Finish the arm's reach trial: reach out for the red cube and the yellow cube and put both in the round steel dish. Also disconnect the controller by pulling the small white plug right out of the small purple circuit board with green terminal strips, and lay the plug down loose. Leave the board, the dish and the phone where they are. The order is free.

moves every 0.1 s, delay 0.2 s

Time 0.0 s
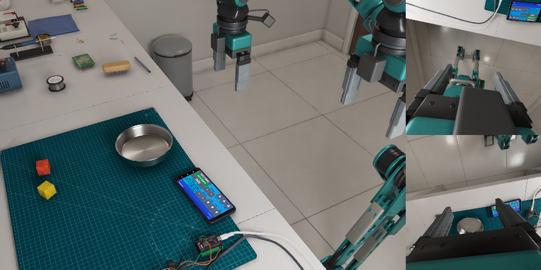C540 R518631460500600500546500411094e572563507 L571603383499600500455500589094e607571323

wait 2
R498500502500500501500
R494499504500501503500
R490499507501502504500
R487498509501502506500
R483497512501503508500
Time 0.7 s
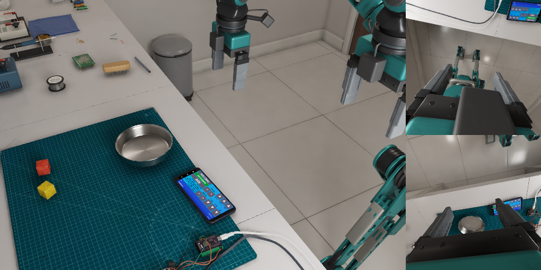C540 R515631462496600501544503410094e572563508 L571603383499600500455500589094e607571323

R479496516502504510500
R477495519503504511500
R474492521502504513500
R471491524503504514500
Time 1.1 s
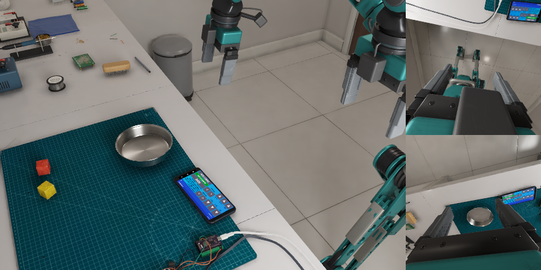C540 R506629468482598504539511408094e574564510 L571603383499600500455500589094e607571323

R470489528504505515500
R468487531504505517500
R468484534504505518500e506509511
R468481536505505518500
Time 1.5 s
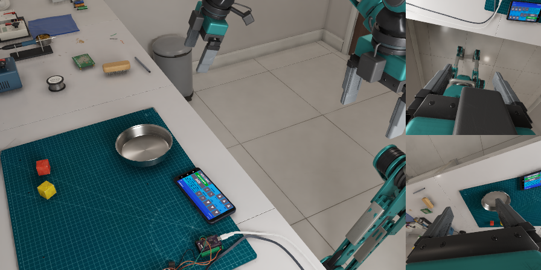C540 R493624480460591511528523407094e576565513 L571603383499600500455500589094e607571323

R468479538506504519500
R469477540507504520500
R471475542507503520500
R474474543508502520500
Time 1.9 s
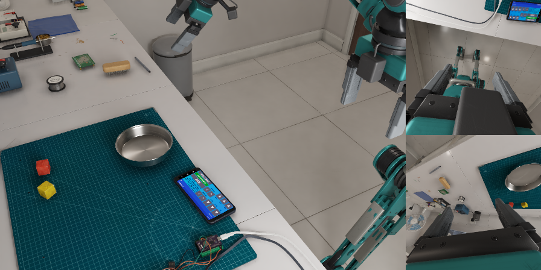C540 R478615497437575521513537408094e579569517 L571603383499600500455500589094e607571323

R477473542509502520500
R479472540510501520500
R482473538511500519500
R485475535512499518500
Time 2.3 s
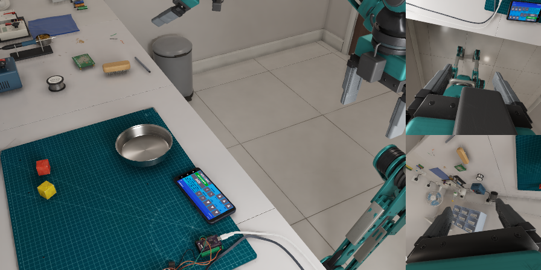C540 R467603516418549531498550414094e582574522 L571603383499600500455500589094e607571323

R487476531513497516500
R489479527514496514500
R490482522516495513500
R491487517516494511500
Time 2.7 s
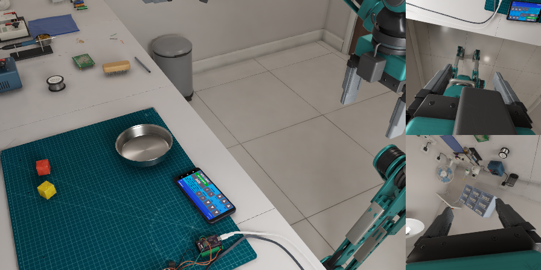C540 R461593530408521534487564424094e584581525 L571603383499600500455500589094e607571323

R492492512517493509500
R493498506518492507500
R493504501518491504500
R492510497518490501500
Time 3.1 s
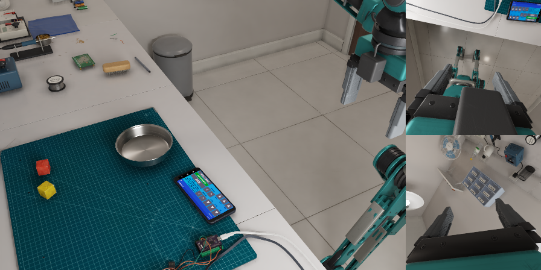C540 R457589536403499525484580442094e584589528 L571603383499600500455500589094e607571323

R492516493519490499500
R492522490520490497500
R492527488519490494500
R492533487519490492500
